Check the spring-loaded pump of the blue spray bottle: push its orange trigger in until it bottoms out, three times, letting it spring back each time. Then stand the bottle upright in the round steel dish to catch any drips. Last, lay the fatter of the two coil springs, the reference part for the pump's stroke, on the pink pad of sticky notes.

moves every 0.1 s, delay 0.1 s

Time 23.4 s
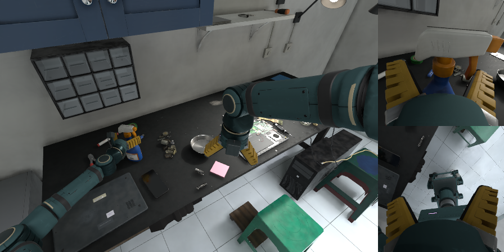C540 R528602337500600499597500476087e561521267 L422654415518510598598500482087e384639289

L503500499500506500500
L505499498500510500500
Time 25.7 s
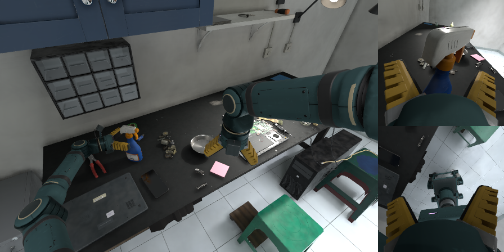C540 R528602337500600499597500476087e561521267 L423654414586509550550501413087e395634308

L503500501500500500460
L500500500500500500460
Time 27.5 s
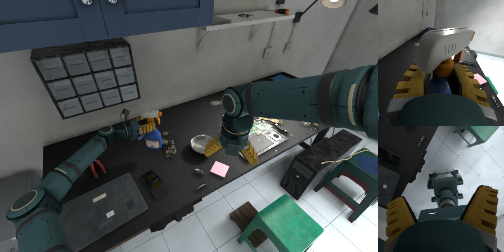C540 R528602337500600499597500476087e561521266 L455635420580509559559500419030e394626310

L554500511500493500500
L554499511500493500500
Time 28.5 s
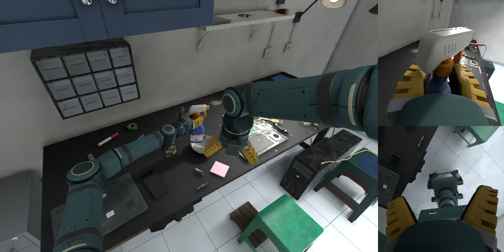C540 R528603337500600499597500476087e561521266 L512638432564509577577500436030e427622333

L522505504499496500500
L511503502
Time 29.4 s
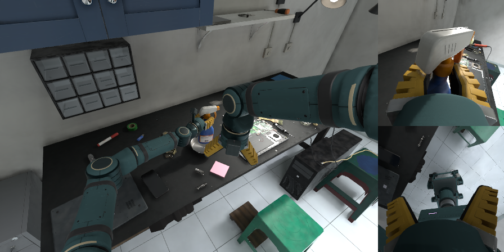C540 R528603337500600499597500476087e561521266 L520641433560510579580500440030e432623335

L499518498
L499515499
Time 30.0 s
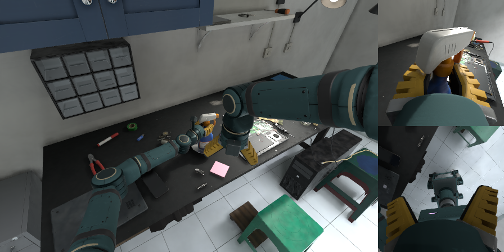C540 R528603337500600499597500476087e561521266 L520651433560509579580500440030e434633333

L499501500500500500540
L500501500500500501540
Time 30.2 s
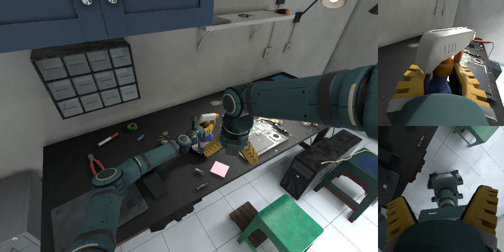C540 R528603337500600499597500476087e561521266 L520651433560509579580500440030e434633333

L500501500500500501540
L499500500500500500540
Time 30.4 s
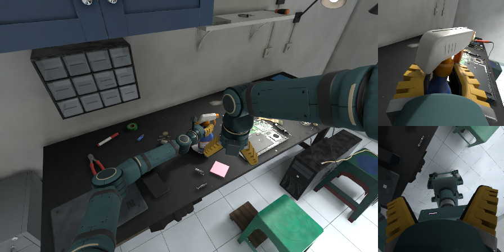C540 R528603337500600499597500476087e561521267 L520651433560510579580501440035e434633333

L499500500500500500531
L500500500500500500500
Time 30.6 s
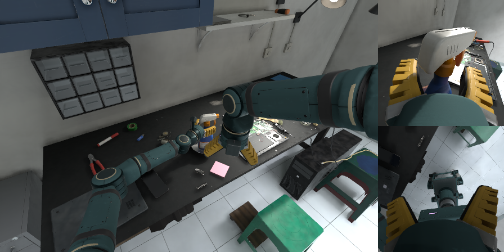C540 R528603337500600499597500476087e561521266 L520651433560509579580500440067e434633333

hold
hold
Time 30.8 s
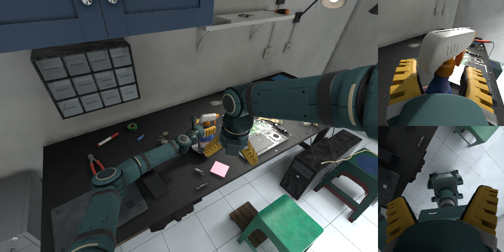C540 R528603337500600499597500476087e561521267 L520651433560509579580501440067e434633333

hold
hold
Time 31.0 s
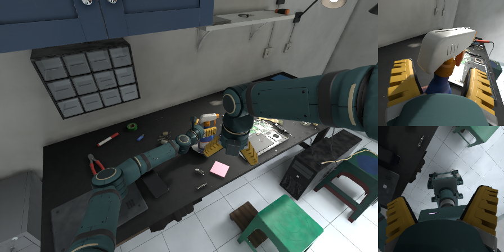C540 R528603337500600499597500476087e561521266 L520651433560509579580501440076e434633333

hold
hold
R498509508500501500500 L491501489
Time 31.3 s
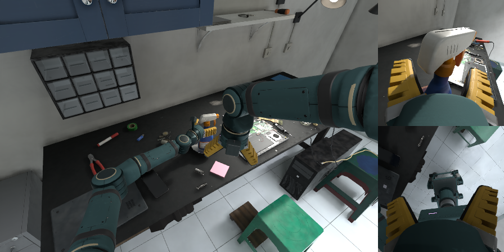C540 R528603337500600499597500476087e561521266 L520651433560509579580501440076e434633333

R495520516500502500500 L481501478
R493530523500503500500 L471500469
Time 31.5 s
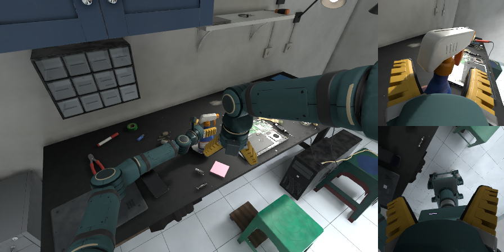C540 R528604339500600500597500475087e560521268 L519651431560509579580501440076e431633332

R493537527500503500500 L466498465
R492541529500504500500 L460493470e453495476
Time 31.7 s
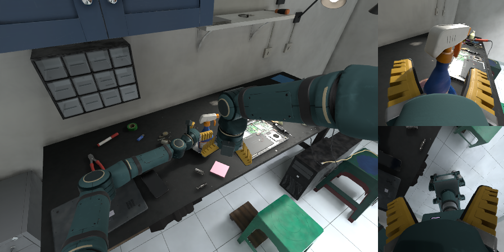C540 R526612345500600499596500473087e557527278 L511651422560510580580500440076e417631327

R491542530501504500495 L455488480500501500504
R490544531501504500500 L450485487
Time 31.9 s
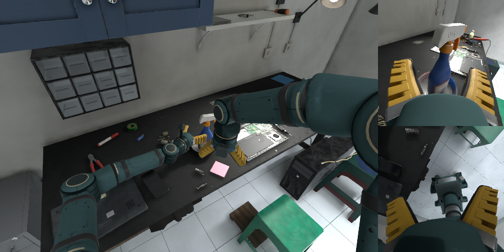C540 R524621351500600499595500470087e553532287 L502649416560510580580500440076e408629321

R491543531501504500500 L450482491
R492543532501504500505 L448481492
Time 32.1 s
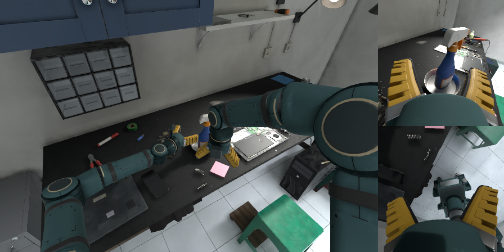C540 R522628356500600499595500468087e552535290 L494647414560510579580500440076e404628319

R491543532501504500490 L448481493500500500508
R489545533501504500494 L448481493
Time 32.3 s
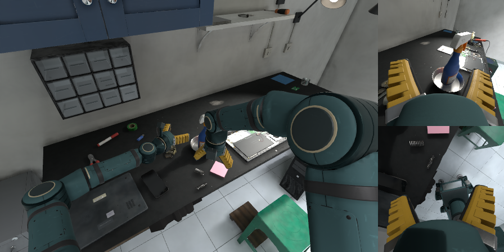C540 R520638363500600499594500465082e548543298 L483643413560510579580500439080e396624313

R489543534501504500500 L452483494
R491544533501504500500 L453484494
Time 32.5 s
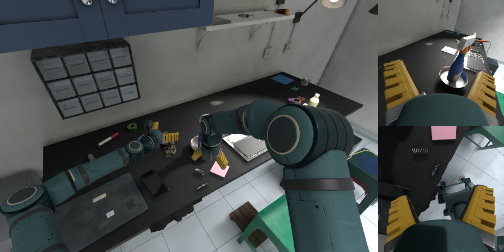C540 R518648370500600499593499462082e545552305 L471638411560510580580500440087e390621307

R492544531501504501500 L456485495
R492541529501504501500 L465488496
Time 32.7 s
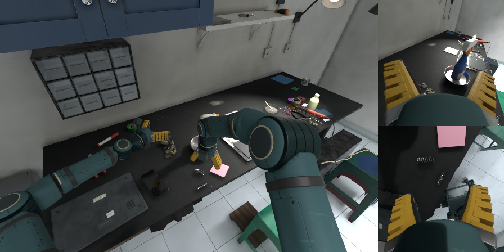C540 R516657377500600499591499459077e541563311 L461635409560510579580501440087e385619301

R493535527501503500500 L477492497
R495528521501502500500 L488495499
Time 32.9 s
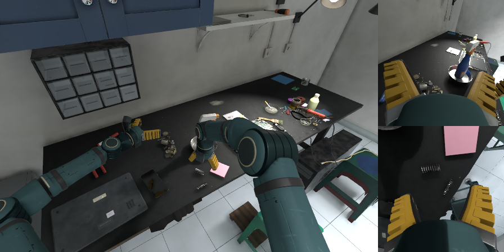C540 R514668385500600499590500456077e537580316 L452632408560510579580500440087e381618296

R496520514501502500500
R498509508
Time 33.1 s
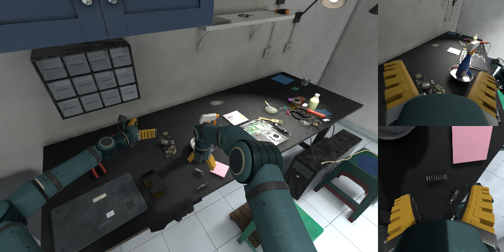C540 R513674389500600499589500455077e535587318 L450631408560510579580500440087e381618295

R499503503
R500500500500500500500
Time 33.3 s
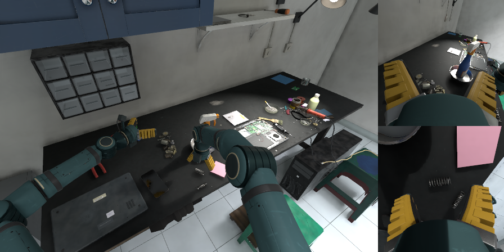C540 R512675390500600499589500454077e535588318 L450631408560510579580500440087e381618295

hold
R500500500
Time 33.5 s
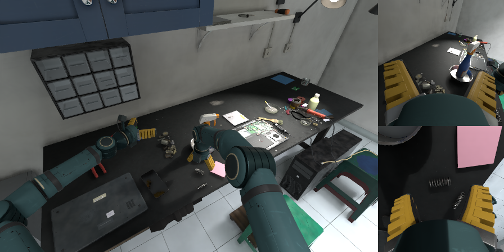C540 R512675390500600499589500454077e535589318 L450631408560510579580500440087e381618295

R500501500
R499510500
R499520499
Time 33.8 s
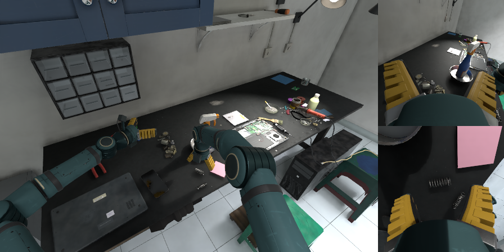C540 R512675390500600499589500454077e535589318 L450631408560510579580500440087e381618295

R498527499
R498528499
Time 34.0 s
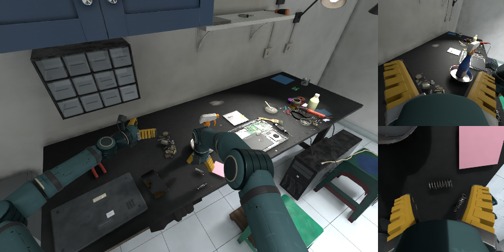C540 R512679390500600499589500454077e534592318 L450631408560510579580500440087e381618295

R498526499
R500519500
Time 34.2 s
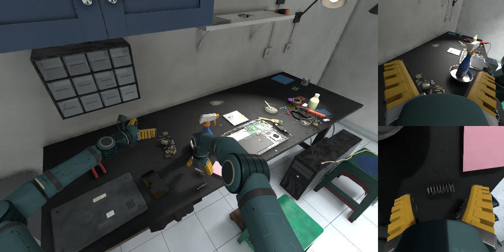C540 R512687390500600499589500454077e533599319 L450631408560510579580500440087e381618295

R500510500
R500503500
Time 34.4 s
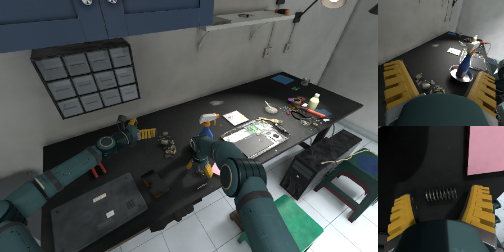C540 R512690390500600499589500454077e533601319 L450631408560510579580500440087e381618295

hold
R500500500500500500463
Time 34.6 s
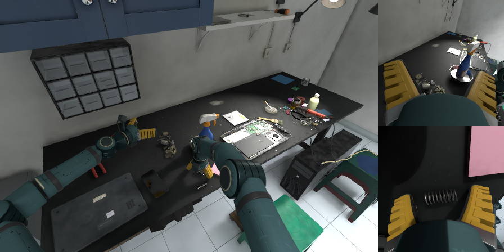C540 R512691390500600499589500454077e533601319 L450631408560510579580500440087e381618295

hold
hold
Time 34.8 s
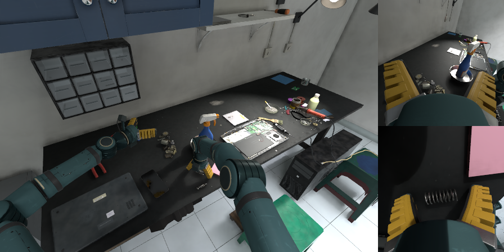C540 R512691390500600499589500454077e533601319 L450631408560510579580500440087e381618295

hold
hold
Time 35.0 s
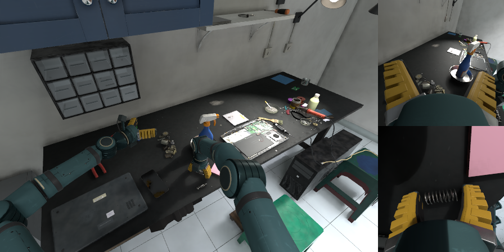C540 R511691390500600499589500454053e533601319 L450631408560510579580500440087e381618295

hold
hold
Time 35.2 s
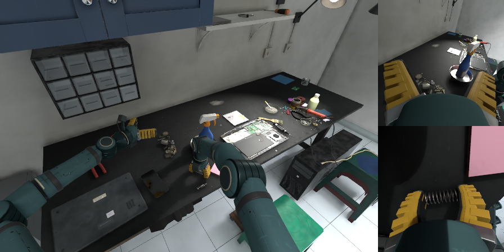C540 R511691390500600499589500454052e533601319 L450631408560510579580500440087e381618295

hold
R502489500
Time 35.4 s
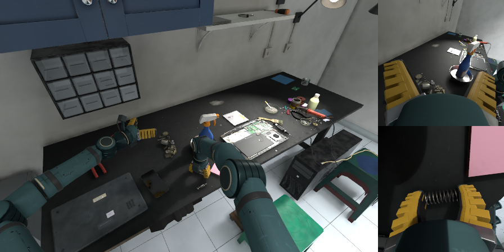C540 R512691390500600499589500454052e533601319 L450631408560510579580500440087e381618295

R505479501
R514473503
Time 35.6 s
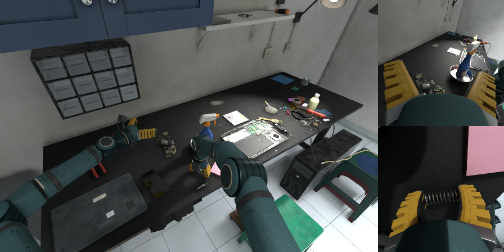C540 R512688390500600500589500454052e533600319 L450631408560510579580500440087e381618295

R525477504
R538485508
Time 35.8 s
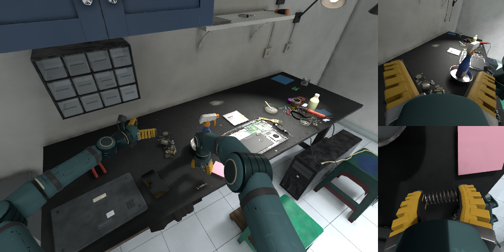C540 R516682391500600500589500454052e535595319 L450631408560510579580500440087e381618295

R544495510
R543501510
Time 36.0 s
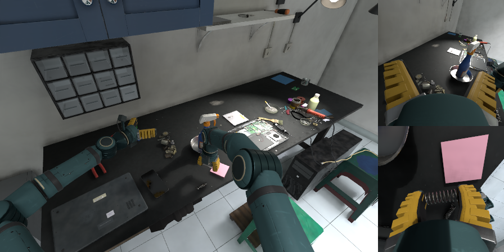C540 R525680393500600499589500454052e540592319 L450631408560510579580500440087e381618295

R536504509
R524510506
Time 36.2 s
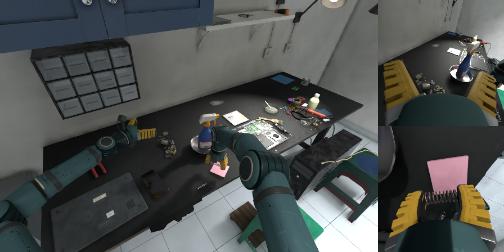C540 R534680395500600499589500454052e545594319 L450631408560510579580500440087e381618295

R514515503
R506518501
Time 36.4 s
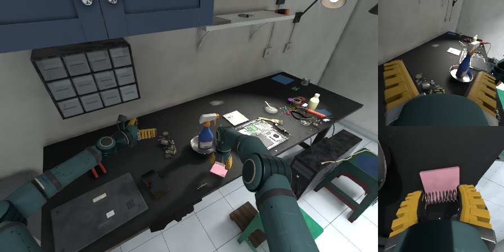C540 R538683396500600499589500454052e547598320 L450631408560510579580500440087e381618295

R503516501
R500510500
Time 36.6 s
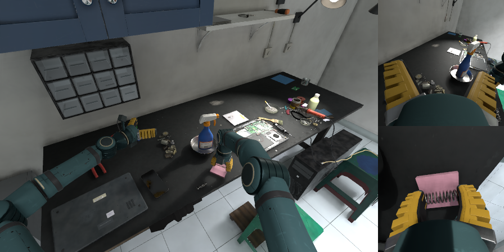C540 R539686396500600499589500454052e548601320 L450631408560510579580500440087e381618295

R499503500
hold
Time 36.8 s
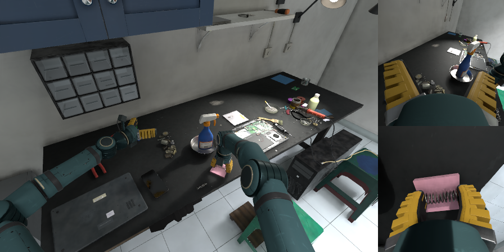C540 R539688396500600499589500454052e547604320 L450631408560510579580500440087e381618295

R500500500
R500500500500500500518
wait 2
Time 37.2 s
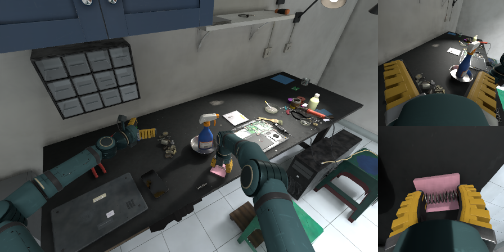C540 R539688396500600499589500454052e547604320 L450631408560510579580500440087e381618295

hold
hold
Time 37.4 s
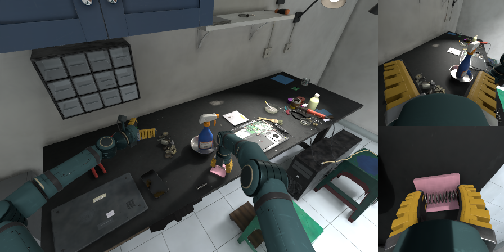C540 R539688396500600499589500454056e547604320 L450631408560510579580500440087e381618295

hold
R500499500
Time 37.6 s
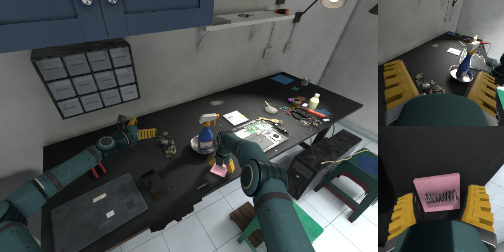C540 R539688396500600499589500454072e547604320 L450631408560510579580500440087e381618295

R500490499
R499479499
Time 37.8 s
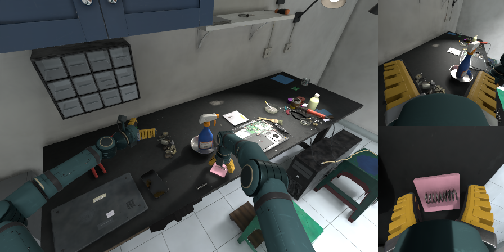C540 R539688396500600499589500454072e547604320 L450631408560510579580500440087e381618295

R499467499
R499460499
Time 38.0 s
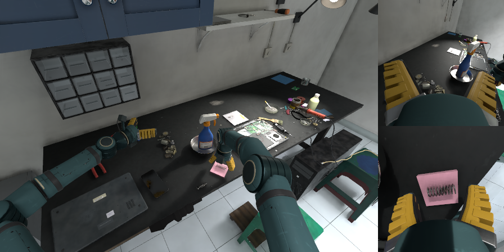C540 R539682396500600499589500454072e548599320 L450631408560510579580500440087e381618295

R500459500
R500463500
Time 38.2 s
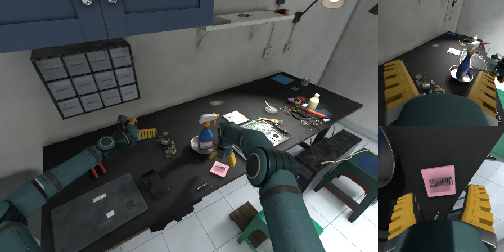C540 R539673396500600500589500454072e548591319 L450631408560510579580500440087e381618295

R500471500
R500480500
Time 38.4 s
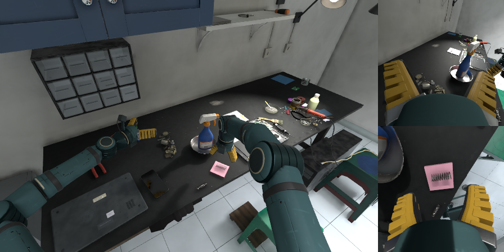C540 R539665396500600500589500454072e549585318 L450631408560510579580500440087e381618295

R500490500
hold
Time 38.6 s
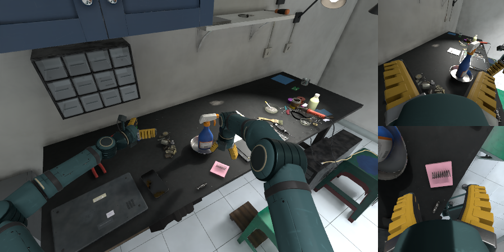C540 R539661396500600500589500454072e549582317 L450631408560510579580500440087e381618295

hold
hold
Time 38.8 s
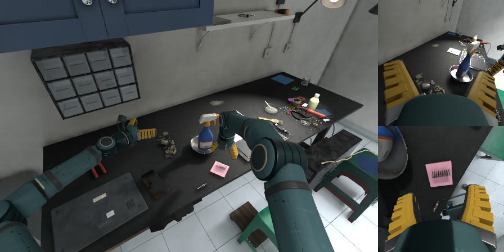C540 R539661396500600499589500454072e549582317 L450631408560510579580500440087e381618295

hold
hold
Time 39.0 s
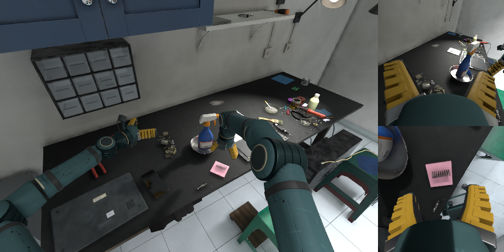C540 R539661396500600499589500454072e549582317 L450631408560510579580500440087e381618295

hold
hold
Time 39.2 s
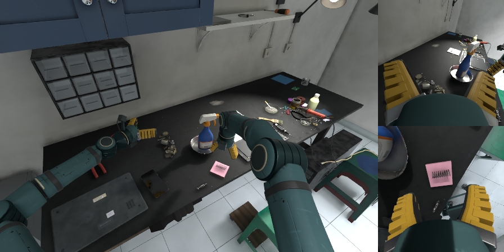C540 R539661396500600499589500454072e549582317 L450631408560510579580500440087e381618295

hold
hold
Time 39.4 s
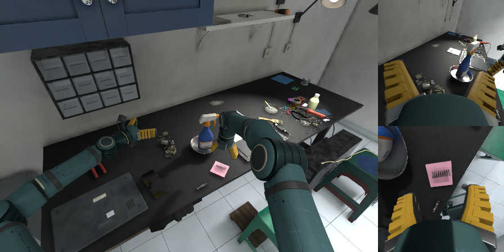C540 R539661396500600499589500454072e549582317 L450631408560510579580500440087e381618295

done
